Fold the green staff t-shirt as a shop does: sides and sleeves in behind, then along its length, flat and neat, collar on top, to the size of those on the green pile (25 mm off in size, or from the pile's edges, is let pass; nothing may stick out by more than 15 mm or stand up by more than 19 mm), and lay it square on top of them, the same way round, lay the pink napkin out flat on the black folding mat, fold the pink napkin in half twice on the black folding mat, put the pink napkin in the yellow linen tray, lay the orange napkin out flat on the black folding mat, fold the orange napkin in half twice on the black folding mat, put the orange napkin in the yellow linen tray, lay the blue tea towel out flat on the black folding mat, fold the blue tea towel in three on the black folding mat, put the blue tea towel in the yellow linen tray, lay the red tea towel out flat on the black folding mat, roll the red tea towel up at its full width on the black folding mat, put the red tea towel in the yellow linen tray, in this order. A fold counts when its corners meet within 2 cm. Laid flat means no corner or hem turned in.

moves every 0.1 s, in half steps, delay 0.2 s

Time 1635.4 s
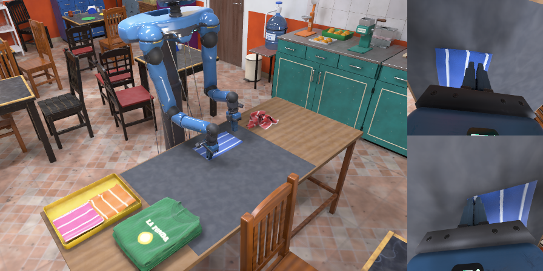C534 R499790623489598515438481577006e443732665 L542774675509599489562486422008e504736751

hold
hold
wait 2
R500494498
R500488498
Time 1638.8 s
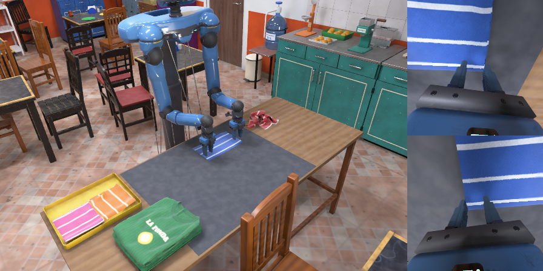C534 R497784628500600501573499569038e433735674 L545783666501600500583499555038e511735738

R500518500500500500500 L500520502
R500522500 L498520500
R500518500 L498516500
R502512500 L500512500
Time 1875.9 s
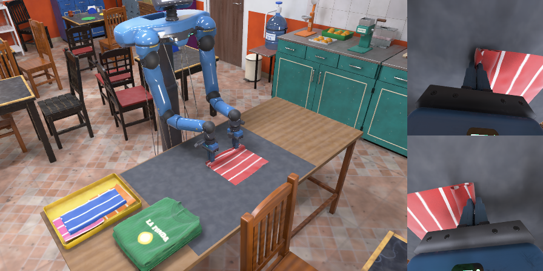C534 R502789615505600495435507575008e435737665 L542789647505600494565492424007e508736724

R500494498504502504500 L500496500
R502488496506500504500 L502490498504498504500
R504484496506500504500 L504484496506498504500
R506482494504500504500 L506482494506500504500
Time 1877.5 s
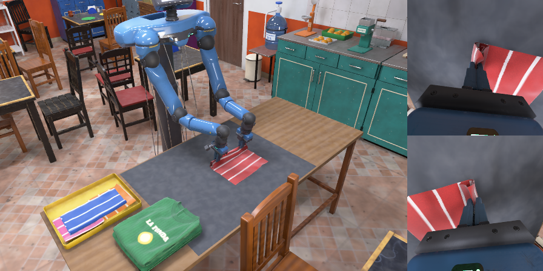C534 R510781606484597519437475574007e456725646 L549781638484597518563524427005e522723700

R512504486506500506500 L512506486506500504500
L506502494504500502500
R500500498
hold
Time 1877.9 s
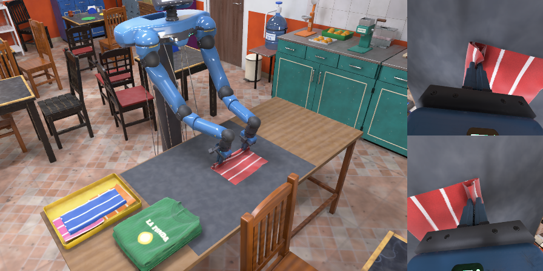C534 R514782602480595524438469572007e463718639 L553782634480595524562531428005e527714692

hold
R500498500 L500500500
hold
hold
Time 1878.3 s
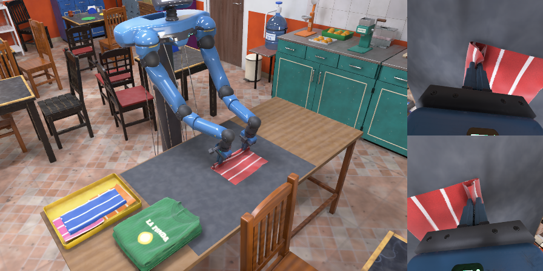C534 R513782602480595523438469572007e464717639 L553782635480595523562531428005e528713691

R504504494500500498500 L504502496498500498500
R510506488498500498500 L510506490496500498500
R512508486496500498500 L514510486496500498500
R514510484496500496500 L516510484496500496500
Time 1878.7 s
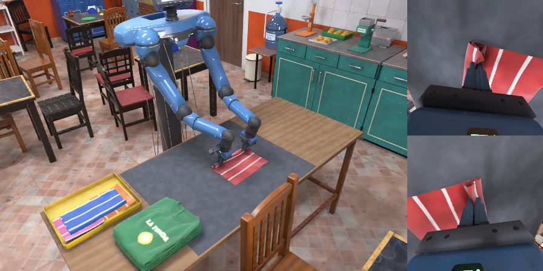C534 R514783601481595523438470572007e464717639 L553783634481596523562529428005e528713691

R512510486 L514510486
R510510490498500498500 L508508490498500498500e506494490
R508508492496500498500 L506506492498500498500
R506506494 L506508496498500498500
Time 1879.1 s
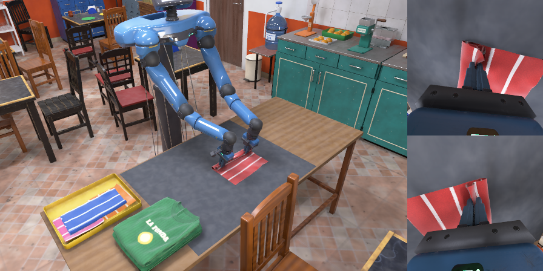C534 R517785598483596521438473573007e466714636 L556785631483596521563527427005e530709688

R504506494498500498500 L504508496496500496500
R502504496498500498505 L502506496496500498504
L502504498
R502500498498500498511 L502502500500500498513
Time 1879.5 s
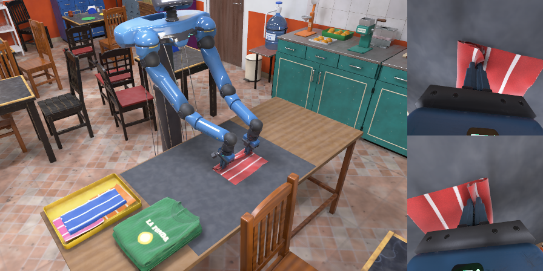C534 R518787597484597520437475574007e467713635 L557787629484597518563524427005e531709687

R506502494494500494500 L504502494494500494500
R508502490488500490510 L508502488488500490510
R508502492486500490500 L508500490488500488500
R508500492488500490508 L506498492488500488508
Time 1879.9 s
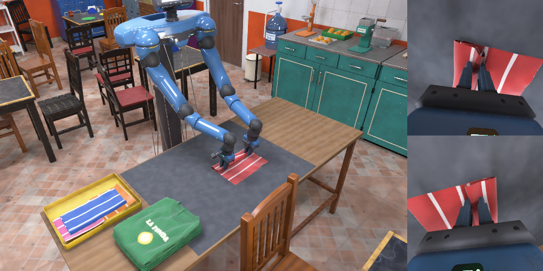C534 R519787596487598516436480574025e466714636 L558787628487598515564520426025e530710688

R508498492488500490500 L506498492488500490500
R506496494490500490500 L506498494490500492500
R504496496492500492500 L504496496492500494500
R500496498494500496500 L502494498494500496500
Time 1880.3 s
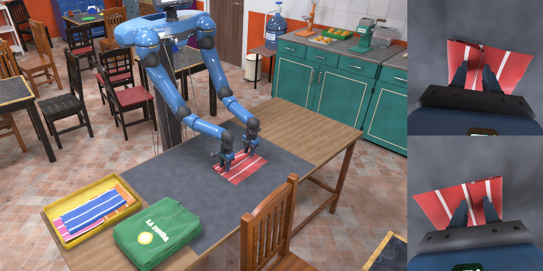C534 R521787594495600507435492576036e463719640 L560787626495600506565508425036e527716692

R498492500496500498500 L500492500496500496500
R498488502498500498500 L500488500
R498484502498500498500 L498484502498500498500
R498480500498500498500 L498480502498500498500
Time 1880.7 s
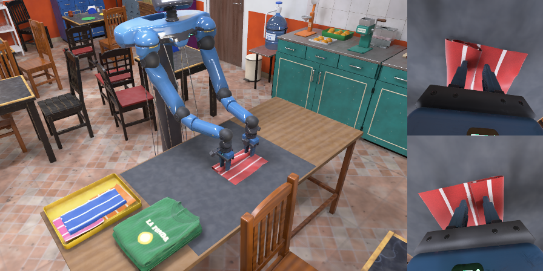C534 R521785594498600503435497576036e460722642 L560786626499600502565502424036e525719695

R498476502498500498500 L498478502498500498500
R496476504498500498500 L496476504496500498500
R490478512496500496500 L488476512496500496500
R482476522494500494500 L482478522494500496500
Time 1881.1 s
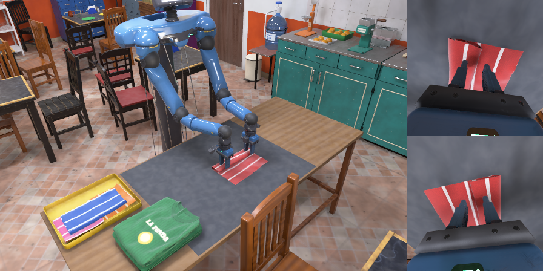C534 R521781594500600501435499576036e459723643 L560781626500600500565500424036e524721697

R478480526492500494500 L480478526494500494500
R478484524494498496500 L482482524494500494500
R486492514496498498500 L490490514
R496498504
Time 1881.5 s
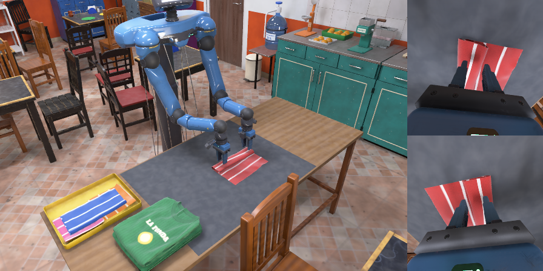C534 R517776598504600496435506576036e453729649 L556776631504600496565494425036e520726704

L500502498
hold
hold
hold
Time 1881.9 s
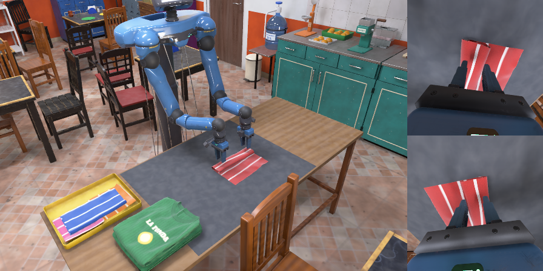C534 R516776599505600495435507575036e451730651 L555776632505600495565493425036e518728706

hold
hold
hold
R500500500502500502513 L500502500502500500514
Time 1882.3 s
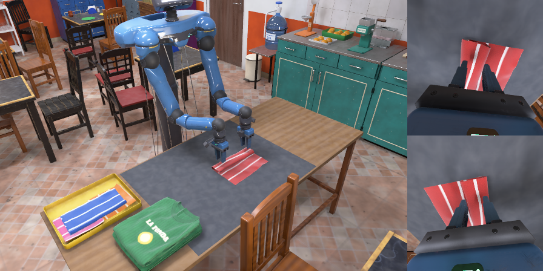C534 R516775599505600495435507575036e451730651 L555776632505600495565493425036e518728706

R502502502504500502527 L500504500502500502528
R504506500504500502500 L502506500502500504500
R504508500504500502540 L504508500504500504540
R502512500504500502527 L504512500504500502540
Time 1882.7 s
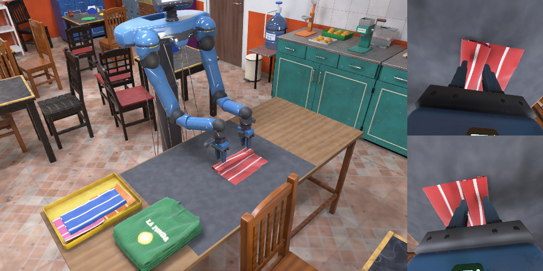C534 R516776599504600497435505576043e451730650 L555776632504600496565494424036e519728706

R502514500502500504526 L504514500504500502540
R502514500502500504500 L502514500
R502514500504500502500 L500516500502500502500
R500522500 L500524502502500502500
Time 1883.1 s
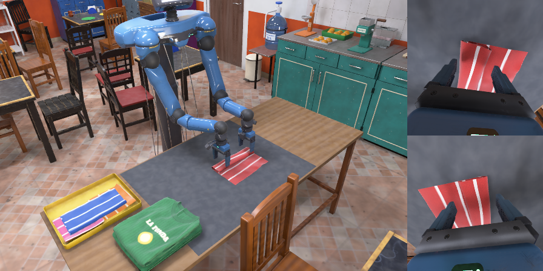C534 R517779599501600499435501576091e453729649 L556779631502600499565498424088e520726704

R500528500 L500528500
R500530500 L500530500
R500530502 L498528500
R500524502 L498522500
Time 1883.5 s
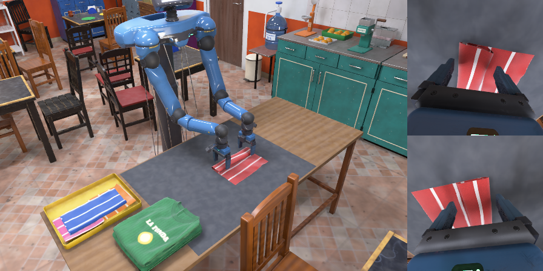C534 R517784599500600501435500576091e454728648 L556785631501600500565499424092e520726703

R500518500 L498518500
R500512500 L500510500
R498508500 L500506500
hold
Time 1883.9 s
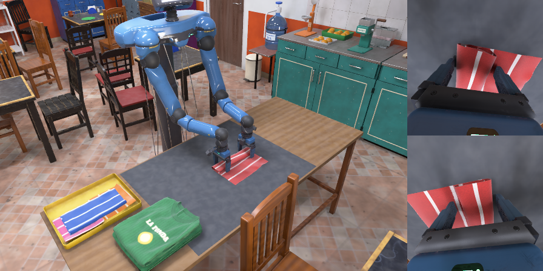C534 R517789599500600501435500576091e454728648 L556790631501600500565499424092e520726703

hold
R500498500500500500495 L500500500500500500494
L500500502
R500500502
R498500502500500500505 L498500502500500500504
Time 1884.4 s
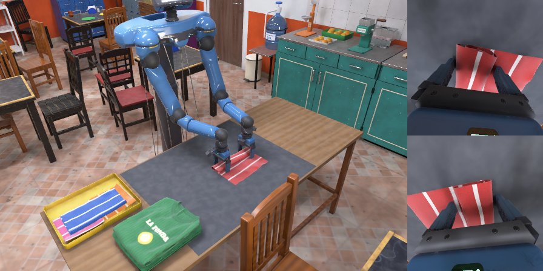C534 R517790599500600501435500576091e454728648 L556790631501600500565499424092e520726703

hold
R500498500
R500498500500500500494 L500498500500500500495
R498500502 L500500502
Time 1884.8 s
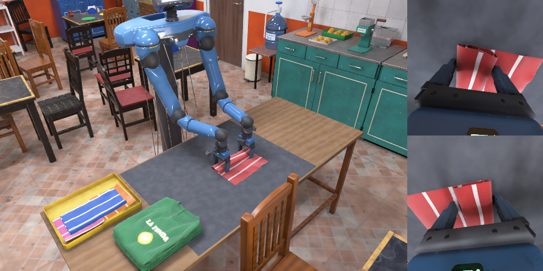C534 R517790599500600501435500576086e453728648 L556790632501600500565499424086e520726703

R496500506500500500495 L498500504500500500489
R496498506 L496500506
R496498504500500500495 L494498506500500500493
R496500504 L496498506
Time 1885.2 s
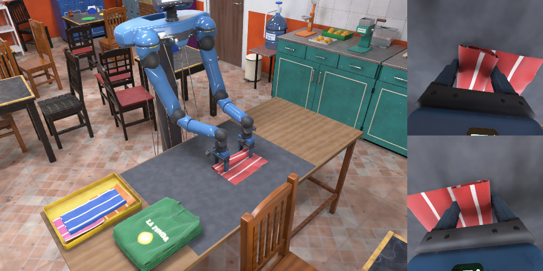C534 R516790600500600501435500576075e453729649 L556790632501600500565499424075e520726704

R496500504500500500494 L496500504500500500495
R498500504 L496500504
R496500504500500500493 L496498504500500500494
R496500506 L496498504
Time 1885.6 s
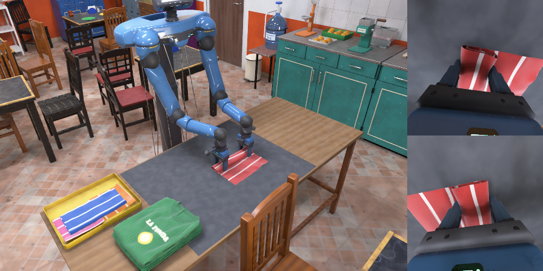C534 R515790601500600501435500576064e452729650 L555790633501600500565499424063e519727705

R494498506500500500495 L494500504500500500495
R496498506 L494500504
R496500504 L496500504
R496500504 L496500504
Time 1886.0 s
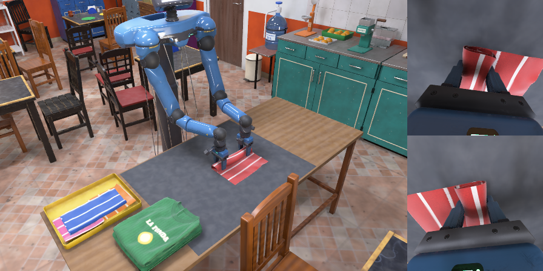C534 R514790602500600501435500576052e451730651 L554790634501600500565499424052e519728706

L496498504
hold
R500498502500500500504 L500500502500500500504
hold
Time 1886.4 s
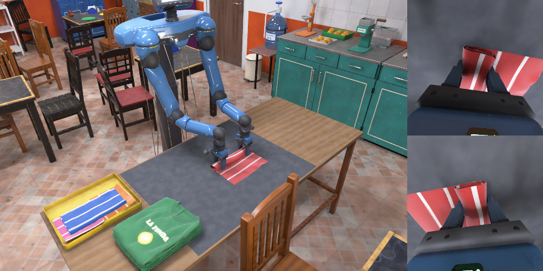C534 R514790603500600501435500576052e450730651 L553790635501600500565499424052e518729707

hold
hold
R498500500500500500503
R498500500500500500496 L500498500500500500497
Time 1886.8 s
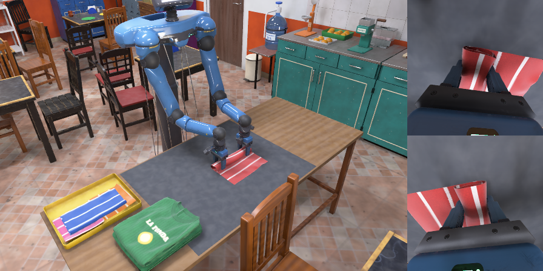C534 R514790603500600501435500576056e450731651 L553790635501600500565499424056e518729707

hold
hold
hold
hold
hold
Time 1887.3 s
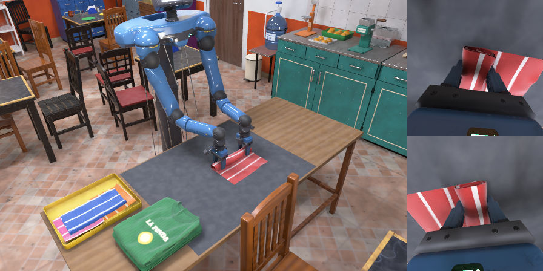C534 R514790603500600501435500576052e450731651 L553790635501600500565500424053e518729707

R502498498498500498505 L502498498498500498504
R506494496494500496508 L504494494496500496507
R508492492494500496500 L506492492494500496500
R508488490494500496512 L508490490494500496505
R510486488494500494500 L510488490494500494500
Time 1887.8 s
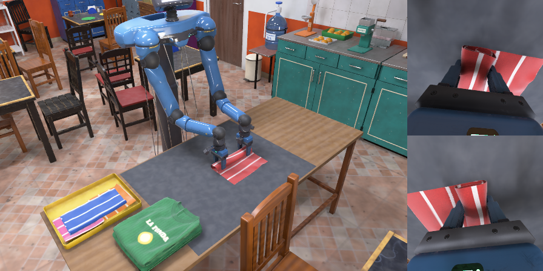C534 R515789602502600498435503576052e450731652 L554789634503600498565497424060e518729707

R510486490492500492500 L510486490492500492500
R510486490492500492500 L510486488492500492500
R510484488492500492500 L510486488492500494500
R510484486492500494500 L510484486492500494500
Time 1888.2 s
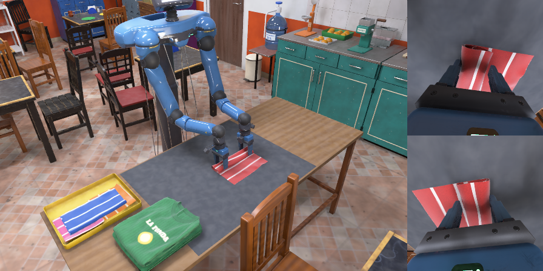C534 R517786600507600493435510575064e449731652 L556787632507599493565490425064e517729708

R512484486492500494500 L512486488492500494500
R514488486492500494500 L514486486492500494500
R514492484494500494500 L514490484494500494500
R512494484496500496500 L514492484496500496500
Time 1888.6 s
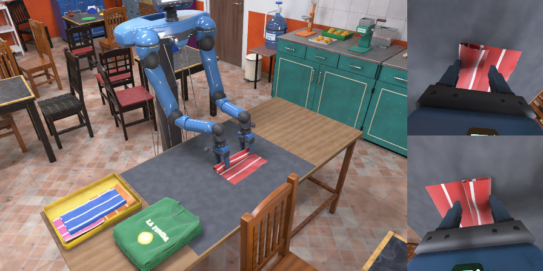C534 R519783597512598487436518574064e449732653 L559784629512598487564482426064e517730709

R512496486496500498500 L512496484496500498500
R512498486496500498500 L512498486496500498500
R512498486 L510498488498500498500
R510498486498500498500 L512498486498500498500
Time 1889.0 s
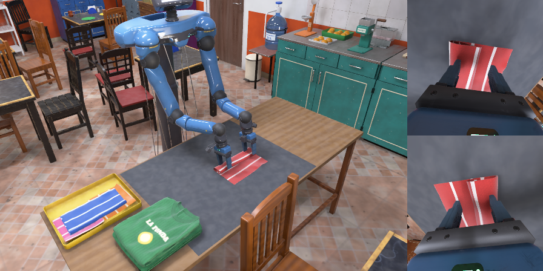C534 R522782593515598484436522574064e450731652 L561782625515598483564478426064e518729707

R512498484498500498500 L512498484498500498500
R514498482498500498500 L514500484498500498500
R516500482498500498500 L516500482496500496500
R516500482498500498500 L516500482
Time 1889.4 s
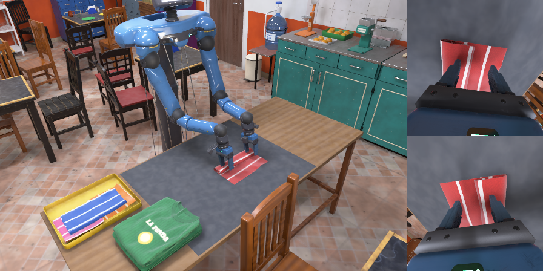C534 R525782590516597482436524573064e452729650 L564782622516597482563476427064e519727705

R516500482496500496500 L516500482498500498500
R512500486 L514498484498500498500
R510498490498500498500 L510500490498500498500
L504500496
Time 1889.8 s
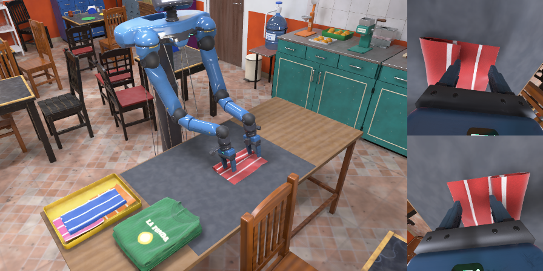C534 R529782586518596480437526573064e455727647 L568782618518596480563473427064e521725702

hold
R500498500
hold
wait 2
R496492506498500498500 L496490504498500498500
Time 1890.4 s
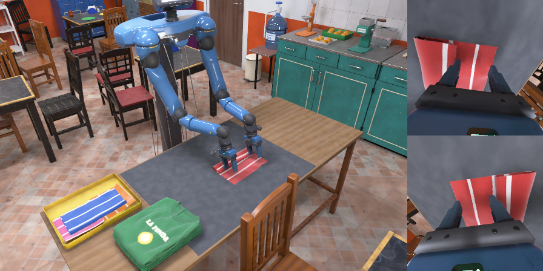C534 R530782585518596480437527573064e456726646 L569783617518596480563472427064e522724701

R490484512496500498500 L492482510496500498500
R484482518496500498500 L486480518496500498500
R480482522496500496500 L480482526496500496500
R471488532 L469490534
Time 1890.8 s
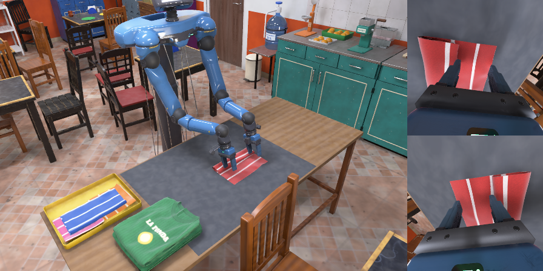C534 R528780586519596478437529572064e454728648 L568780618519596478562470428064e521725702

R465496539498500498500 L463498539498500498500
R463498541496500496500 L461500543496500498500
R465498539 L465500541496500496500
R471504532 L473504532
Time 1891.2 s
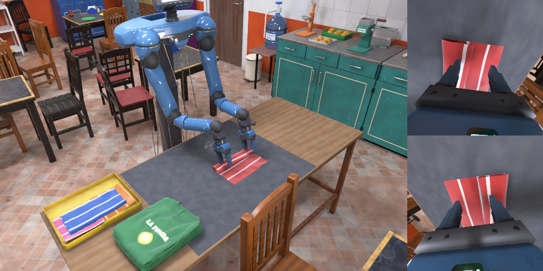C534 R522778594522595476438532572064e447733654 L561778626522594475562467428064e515731711

R482512522 L482510520
R490520514500500500500 L488518512
R494524508 L492524508
R496526504 L496526504
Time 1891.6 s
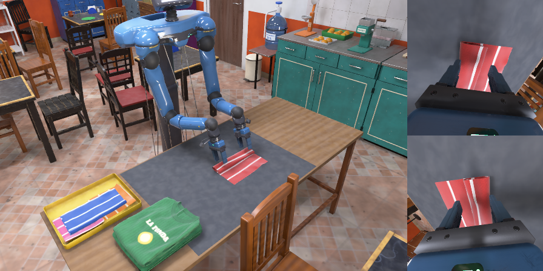C534 R516779600523594475439534571064e439737661 L555780632523594474561465429064e511735720

R498526502 L498524502
R498522500 L500522502
R500516500 L502516500
R504510498 L504508498
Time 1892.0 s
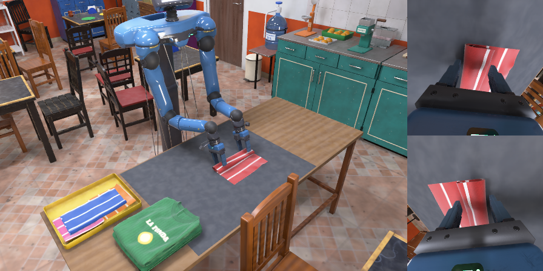C534 R516785601523594475438534571064e438737662 L555785633523594474561465429064e510736722

R506504494 L506502494
R506498492 L506500492
R506498492 L508498492
R506498492 L508498490
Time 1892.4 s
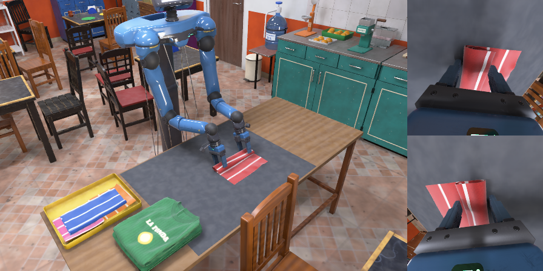C534 R517787600523594475438534571064e438737662 L556787632523594474561465429064e510736721

R506496492 L508496490
R508494492 L508494492
R508492490 L508494492
R508492490 L508492490
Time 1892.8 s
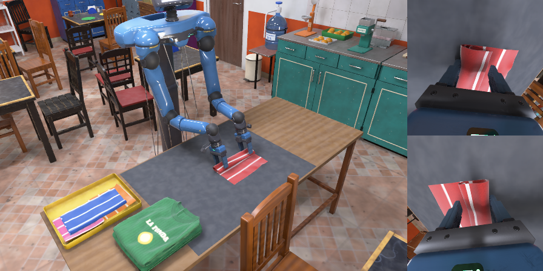C534 R518786598523594475439534571064e440736660 L557786630523594474561465429064e511735719

R510492490 L508492488
R510492490 L508492488
R510492488 L510492488
R512492484 L512494486
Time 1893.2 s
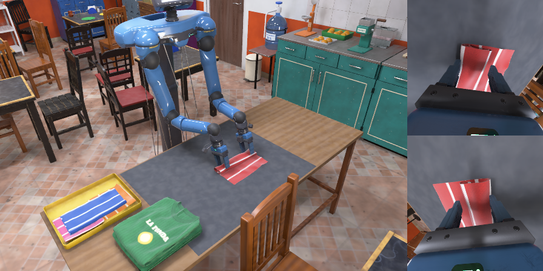C534 R520785596523594475438534571064e442735658 L559785628523594474561465429064e513734716

R514494482 L514496484
R516496482 L516498484
R516496480 L518498482
R518498478 L520498478
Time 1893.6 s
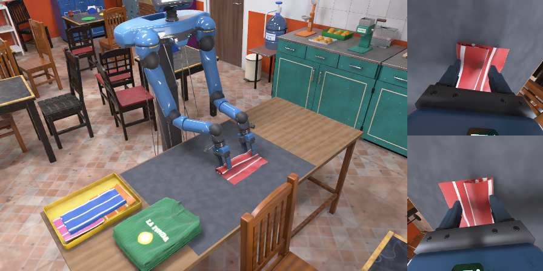C534 R523783592523594475438534571064e445734656 L562784625523594474561465429064e514732713

R518500478 L520498476
R514500482 L516500480
R512498486 L512498484
hold
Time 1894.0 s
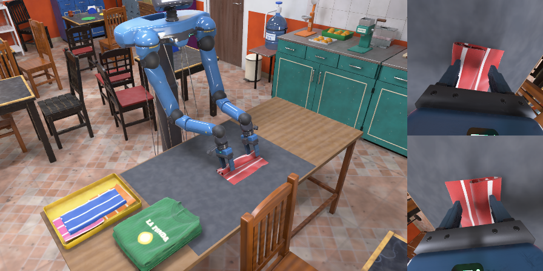C534 R527783588523594475438534571064e450731652 L566784620523594474561466429064e518729708

R502498498 L502498498
hold
hold
hold
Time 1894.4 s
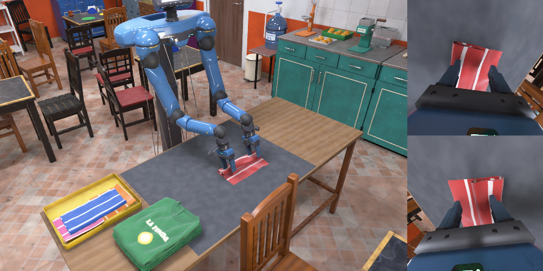C534 R528783586523594475439534571064e451730650 L568784618523594474561465429064e519727705

R506500496 L502498496
R512500490 L506496492
R514498484 L510494488
R516496480 L512494486
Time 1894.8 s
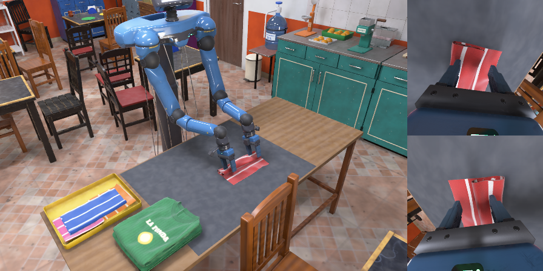C534 R529783586523594475438534571064e452729650 L568783618523594474561465429064e519727705

R518494478 L512496484
R516496480 L514500484
R516498480 L516500482
R516500482 L516498482
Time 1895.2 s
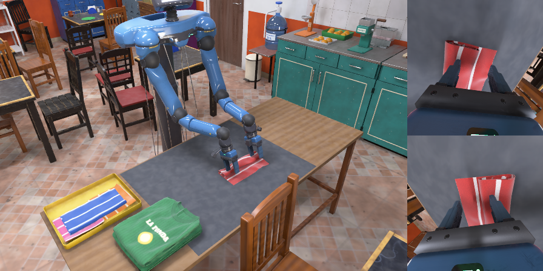C534 R533782581523594475438534571064e456726646 L571783614523594474561465429064e521725702

R512500486 L514498486
R508498490 L510500490
R504498496
hold
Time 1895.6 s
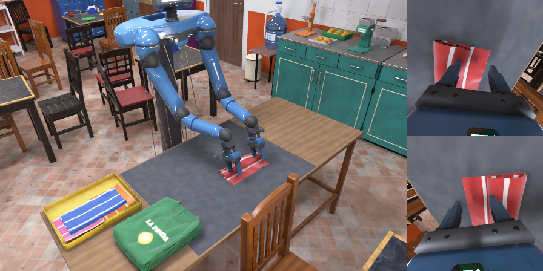C534 R536783578523594475438534571064e460722643 L574783611523594474561466429064e524721698

L500498500
R500500500
hold
R500498500500500500507 L500500500500500502507
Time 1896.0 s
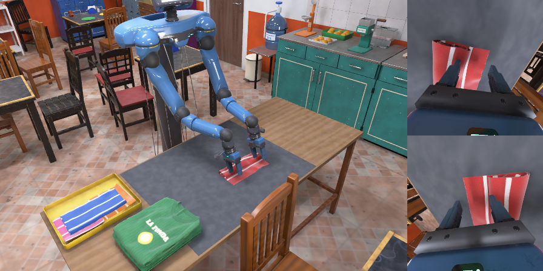C534 R536783577523594475438534571064e460722642 L575783611523594474561465429064e525720697

R500496500504500504500 L500496498504500504500
R500492498508500506514 L502490496508500506513
R502486496508500508500 L502486492508500508500
R502482498508500508516 L504484492510500508513
R502482498510500508500 L504484494510500508500
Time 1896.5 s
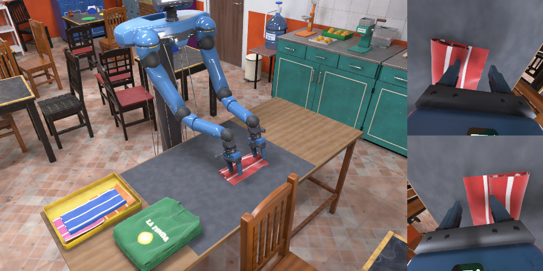C534 R536782577521595478438530572068e462720640 L575782610520595477562469428071e526718694

R498486500510500508504 L500488498510500508503
R492492510510500510500 L492494510510500510500
R482500522512500512503 L482498524512500510504
R471502534514500512500 L471500534514500512500
